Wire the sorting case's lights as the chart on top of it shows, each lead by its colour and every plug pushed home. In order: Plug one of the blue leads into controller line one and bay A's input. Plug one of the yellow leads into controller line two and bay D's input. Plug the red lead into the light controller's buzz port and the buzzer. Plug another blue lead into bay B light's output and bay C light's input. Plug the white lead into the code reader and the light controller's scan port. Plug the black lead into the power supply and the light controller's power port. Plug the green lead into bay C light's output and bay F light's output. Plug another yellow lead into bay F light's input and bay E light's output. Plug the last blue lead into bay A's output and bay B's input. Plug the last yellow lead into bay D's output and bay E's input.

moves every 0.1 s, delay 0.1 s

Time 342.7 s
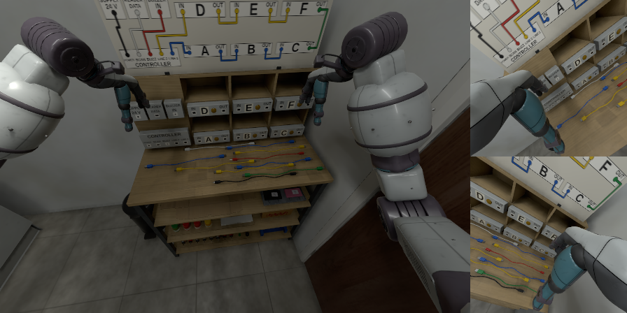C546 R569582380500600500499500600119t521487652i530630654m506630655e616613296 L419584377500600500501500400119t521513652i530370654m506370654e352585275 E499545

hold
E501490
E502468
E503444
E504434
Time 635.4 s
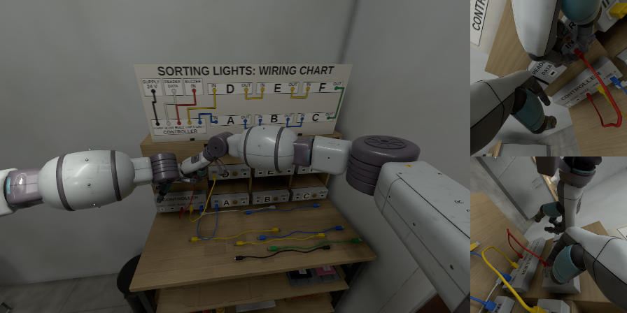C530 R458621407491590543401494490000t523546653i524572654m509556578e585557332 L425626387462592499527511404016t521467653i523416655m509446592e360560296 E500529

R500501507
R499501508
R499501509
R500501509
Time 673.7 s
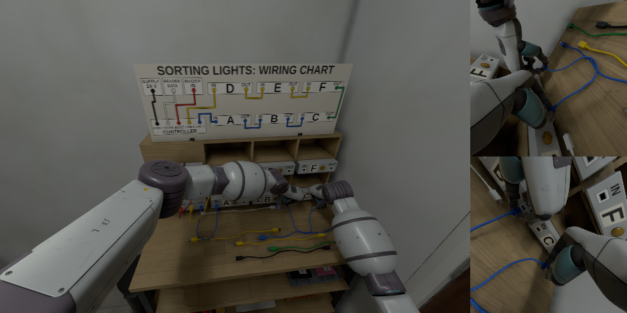C530 R610664408540591513485493599001t522543653i524573655m508556579e602650269 L571665415494588547401500488001t522456653i524425655m509444578e457575334 E500529

R499503501501509502500
R499502501501507501500t503521493i504479492
R500501501501506500500t503519494i503481493
R499501500501505501500t502512496i502488496m500501499
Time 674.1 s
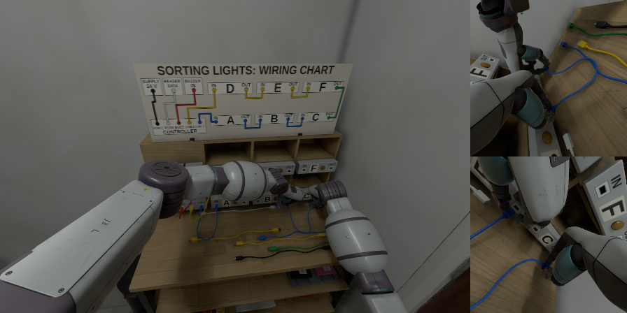C530 R610665408539592509498491600001t522543653i524573655m508556579e598651270 L571665415495588547401500488001t522456653i524425655m509444578e457575333 E500529

R499501500501504501500t502510497i501490497
R500500500500503500500
hold
R500500501500501500500
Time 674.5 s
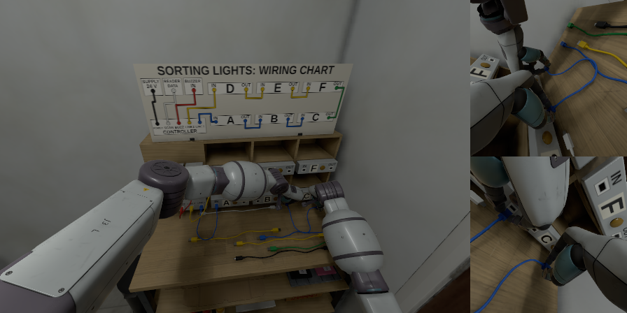C530 R610665408538592508503491599002t522543653i524574655m508557578e596652271 L571665415495588547401500488001t522456653i524425655m509444578e457575334 E500529

hold
hold
hold
hold
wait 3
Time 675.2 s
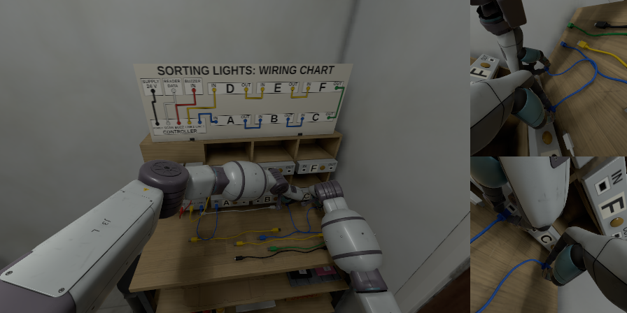C530 R610665408538592507504490599002t522543653i524574655m508557578e596652271 L571665415495588547401500488001t522456653i524425655m509444578e457575333 E500529

L499500501500500499500
L499499501500499498500
L499499501
L500499502501499499500
L500499502501499499500
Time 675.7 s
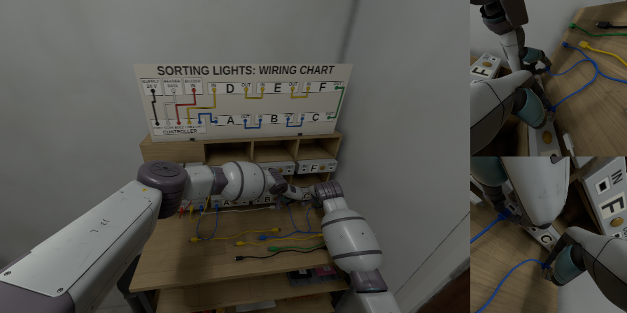C530 R610665408538592507504490599002t522543653i524574655m508557578e596652271 L571664415496588547401502487001t523456653i524425655m509444578e456575333 E500529

L500500501500499499500
hold
hold
hold
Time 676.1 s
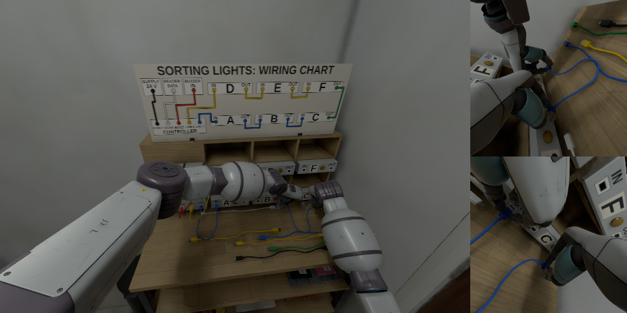C530 R610665408538592507504490599002t522543653i524574655m508557578e596652271 L570664416496588547401503486001t523456653i524425655m509444578e456576333 E500529

hold
L499500500501499499500e499497500
hold
L499499501501499499500
L499500501
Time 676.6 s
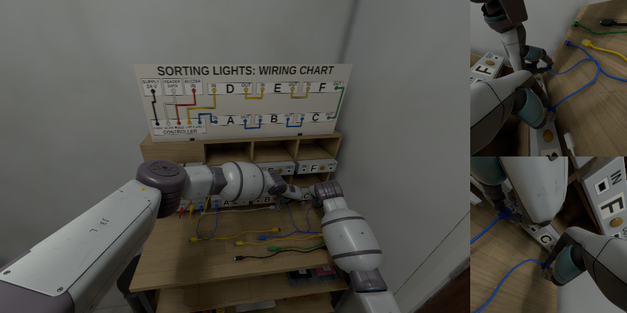C530 R610665409538592507504490599002t522543653i524574655m508557578e596652271 L570664416497588548401504485001t523456653i524425655m509444578e456575334 E500529

L499500502
L500500503
hold
L500501503t500486496i502513496m500500501
